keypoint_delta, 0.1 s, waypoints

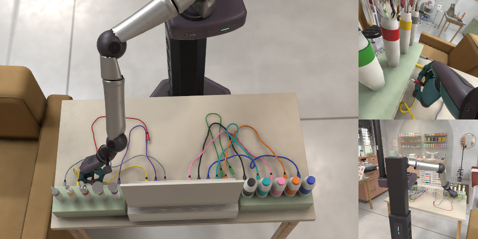R -358 1754 596, 0 93 -36, -100 0 -2, 0, tips 18 36 105, 19 56 107, 7 45 63, -10 43 56, -22 41 51. Base. Camera 2581, -1 90 44, 100 1 0

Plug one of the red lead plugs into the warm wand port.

R500498497500500499500500499t503516490i503485490m500500500r500500500l501500500 B500500500
